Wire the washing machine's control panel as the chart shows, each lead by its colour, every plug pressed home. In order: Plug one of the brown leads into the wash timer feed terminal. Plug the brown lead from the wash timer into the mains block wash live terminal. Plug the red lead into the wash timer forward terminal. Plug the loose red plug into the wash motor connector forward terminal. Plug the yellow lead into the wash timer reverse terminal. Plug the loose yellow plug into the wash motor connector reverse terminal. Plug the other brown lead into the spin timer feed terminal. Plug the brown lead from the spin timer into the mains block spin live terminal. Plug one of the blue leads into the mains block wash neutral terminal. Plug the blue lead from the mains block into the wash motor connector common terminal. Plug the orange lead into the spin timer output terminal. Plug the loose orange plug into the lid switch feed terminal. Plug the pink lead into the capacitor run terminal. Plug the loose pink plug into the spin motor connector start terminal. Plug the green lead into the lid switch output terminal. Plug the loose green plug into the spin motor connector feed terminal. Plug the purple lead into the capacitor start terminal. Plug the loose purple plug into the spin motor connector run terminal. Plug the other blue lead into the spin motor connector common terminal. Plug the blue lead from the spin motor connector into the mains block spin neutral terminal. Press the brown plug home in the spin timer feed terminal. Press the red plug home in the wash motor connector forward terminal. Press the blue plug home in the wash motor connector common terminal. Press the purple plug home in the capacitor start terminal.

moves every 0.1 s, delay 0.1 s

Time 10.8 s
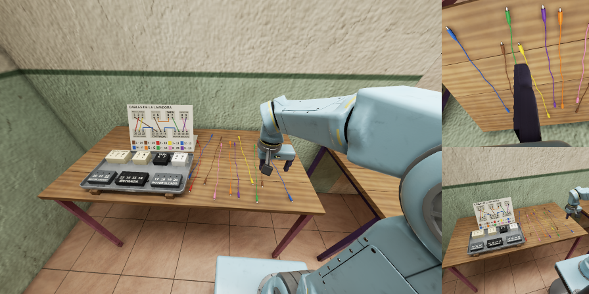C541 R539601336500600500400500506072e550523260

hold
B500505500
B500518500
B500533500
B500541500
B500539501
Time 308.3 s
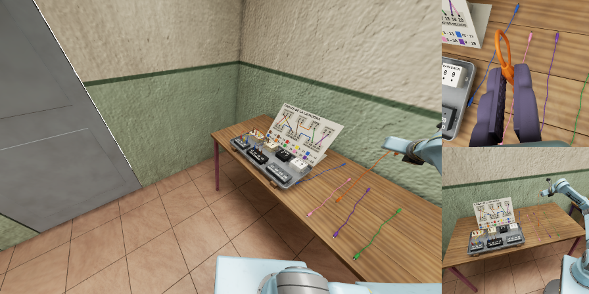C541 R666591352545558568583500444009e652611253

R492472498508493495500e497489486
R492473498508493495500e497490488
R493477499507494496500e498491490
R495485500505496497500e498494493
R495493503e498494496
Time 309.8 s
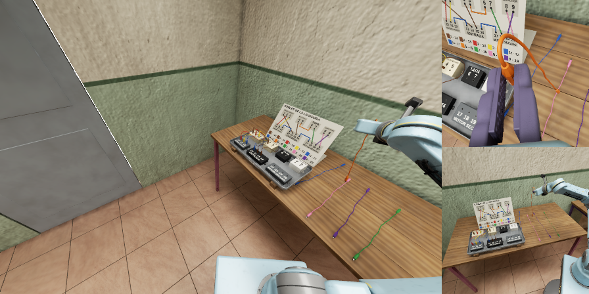C541 R640578367540543581590500456009e647591255

R460502531e489479535
R463501529e488481534
R466501527e487483533
R471500524e488486529
R475500520e489489524
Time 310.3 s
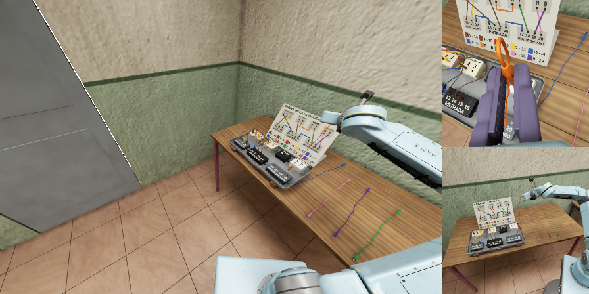C541 R620579383540543581590500456009e641580273

R481500514e491492518
R486500510e493494514
R491501508
R494501505
hold
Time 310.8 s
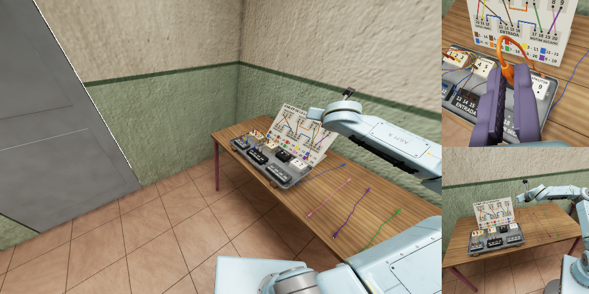C541 R612579390540543581590500456009e637576283

hold
hold
hold
hold
hold
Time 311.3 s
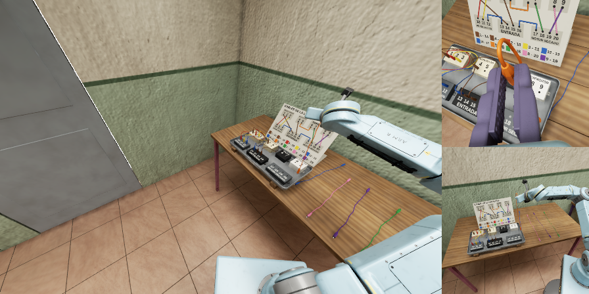C541 R611579390540543581590500456009e636576283

hold
hold
hold
hold
hold
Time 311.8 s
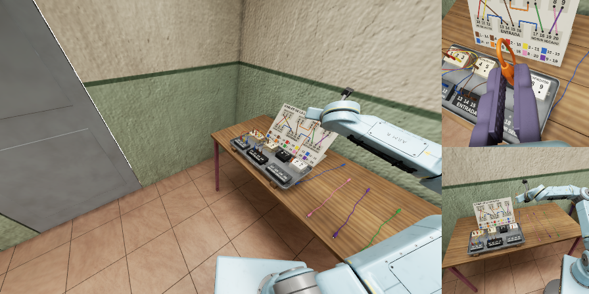C541 R611579390540543581590500456009e636576283

hold
hold
hold
hold
hold
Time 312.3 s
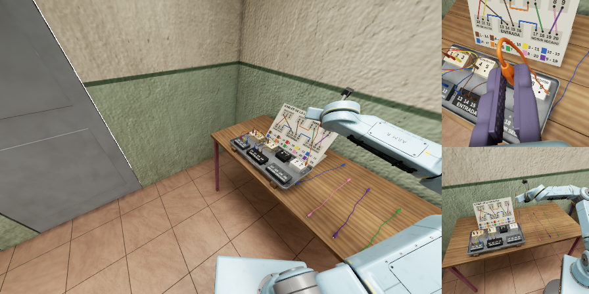C541 R611579390540543581590500456009e636576283

hold
hold
hold
hold
hold
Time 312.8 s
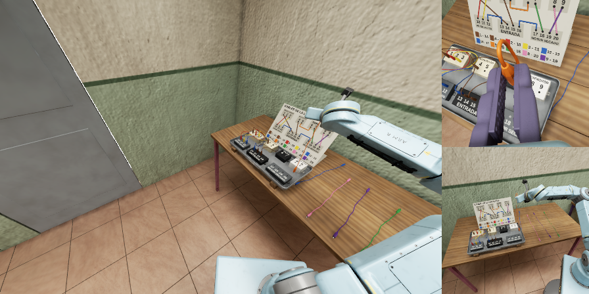C541 R611579390540543581590500456009e636576283

hold
hold
hold
hold
hold
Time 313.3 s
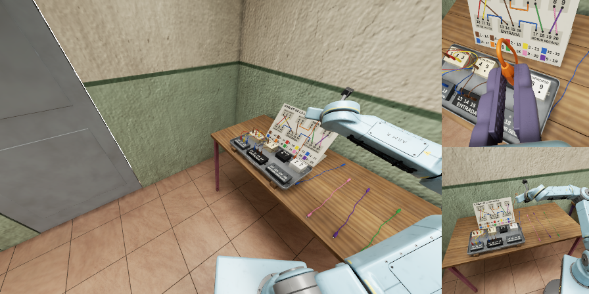C541 R611579390540543581590500456009e636576283

hold
hold
hold
hold
hold
